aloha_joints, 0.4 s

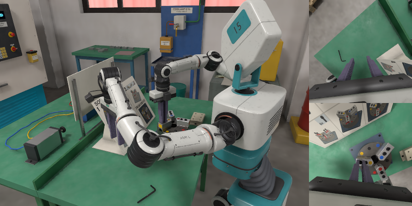R joints 120 -12 -100 66 123 -88 90, 405 129 138, 0 0 -100, -25 -97 0, 10. L joints 136 74 -107 97 106 -115 -75, 380 440 198, 0 0 -100, 99 -16 0, 50. Torso joints 279. Base. Camera -234 885 697, 61 -67 -42, -74 -67 -2
[2.375, 1.291, -1.875, 1.686, 1.851, -2.011, -1.307, 0.39, 2.086, -0.211, -1.743, 1.159, 2.143, -1.534, 1.571, 0.08, 0.279, 0.000, 0.000, 0.000]

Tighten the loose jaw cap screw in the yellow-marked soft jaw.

[2.375, 1.290, -1.875, 1.685, 1.852, -2.012, -1.307, 0.39, 2.107, -0.216, -1.771, 1.155, 2.176, -1.519, 1.927, 0.00, 0.279, 0.000, 0.000, 0.000]
